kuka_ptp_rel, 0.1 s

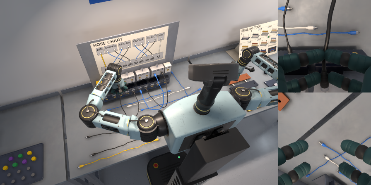R joints 80 110 -78 119 100 -84 -131, 332 -458 222, 10 12 -99, -77 64 0, 40, tips 19 -28 112, 19 28 113, -19 28 112, -19 -28 113. L joints 82 62 -80 103 86 -93 -50, 477 287 198, 2 0 -100, 2 100 0, 0, tips 19 6 108, 19 -7 108, -19 -12 108, -19 12 108. Torso joints 789. Base. Camera -235 347 1115, 58 -16 -80, -31 -95 -4

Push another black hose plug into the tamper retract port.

R: GRIP(40.5)
L: PTP_REL {A1 0.04, A2 -0.21, A3 0.02, A4 -0.37, A5 -0.02, A6 -0.05, A7 -0.16}
